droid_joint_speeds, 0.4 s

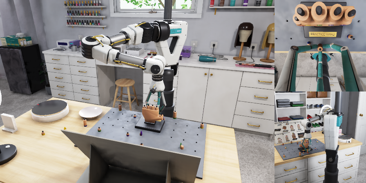R joints 70 77 -89 128 -105 79 37, 319 -277 41, 0 0 -100, -96 -27 0, 21, tips 0 -17 199, 15 9 199, -15 9 199. Torso joints 444. Base. Camera 1187 -799 611, -83 39 -40, 42 91 -1

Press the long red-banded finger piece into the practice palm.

[0.02, 0.00, 0.02, 0.01, 0.02, 0.03, 0.01, 0.98, 0.000, 0.000, 0.000, -0.006, -0.006, 0.001, 0.006, -0.003, 0.001, 0.000, 0.000, 0.000, 0.000]
